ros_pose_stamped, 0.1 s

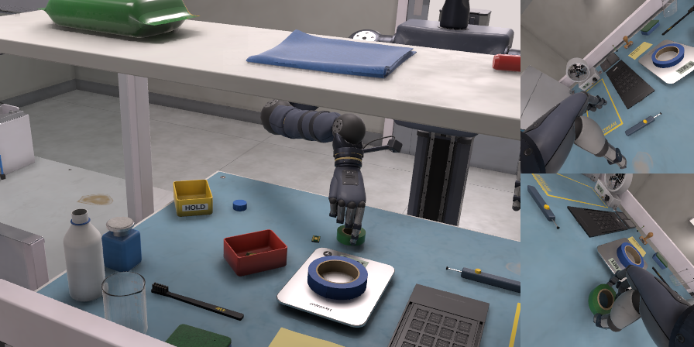R 593 -59 30, 0 0 -100, 91 41 0, 36, tips 15 12 125, 15 83 126, 6 44 66, -10 40 59, -21 40 53. L 586 260 193, 0 0 -100, -100 0 0, 96, tips 15 12 123, 21 -106 124, 4 -106 125, -13 -107 122, -28 -104 102. Camera 1712 274 656, -82 -41 -40, -46 89 3
right_pose: {position: {x: 0.5931, y: -0.0586, z: 0.0302}, orientation: {x: 0.545, y: 0.838, z: 0.000, w: 0.000}}
right_gripper: {position: 0.0363}
right_thumb: {thumb_x: 0.0155, thumb_y: 0.0120, thumb_z: 0.1247}
right_index: {index_x: 0.0152, index_y: 0.0828, index_z: 0.1255}
right_middle: {middle_x: 0.0063, middle_y: 0.0438, middle_z: 0.0657}
right_ring: {ring_x: -0.0098, ring_y: 0.0399, ring_z: 0.0586}
right_little: {little_x: -0.0214, little_y: 0.0397, little_z: 0.0529}
left_pose: {position: {x: 0.5860, y: 0.2596, z: 0.1928}, orientation: {x: 0.707, y: -0.707, z: 0.000, w: 0.000}}
left_gripper: {position: 0.0960}
left_thumb: {thumb_x: 0.0151, thumb_y: 0.0120, thumb_z: 0.1231}
left_index: {index_x: 0.0211, index_y: -0.1056, index_z: 0.1242}
left_middle: {middle_x: 0.0040, middle_y: -0.1062, middle_z: 0.1253}
left_ring: {ring_x: -0.0125, ring_y: -0.1069, ring_z: 0.1215}
left_little: {little_x: -0.0281, little_y: -0.1044, little_z: 0.1022}

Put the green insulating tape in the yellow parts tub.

right_pose: {position: {x: 0.5939, y: -0.0656, z: 0.0670}, orientation: {x: 0.549, y: 0.836, z: -0.001, w: 0.000}}
right_gripper: {position: 0.0208}
right_thumb: {thumb_x: 0.0161, thumb_y: 0.0256, thumb_z: 0.1235}
right_index: {index_x: 0.0160, index_y: 0.0703, index_z: 0.1248}
right_middle: {middle_x: 0.0063, middle_y: 0.0438, middle_z: 0.0641}
right_ring: {ring_x: -0.0098, ring_y: 0.0407, ring_z: 0.0573}
right_little: {little_x: -0.0213, little_y: 0.0405, little_z: 0.0518}
left_pose: {position: {x: 0.5858, y: 0.2597, z: 0.1929}, orientation: {x: 0.707, y: -0.707, z: 0.000, w: 0.000}}
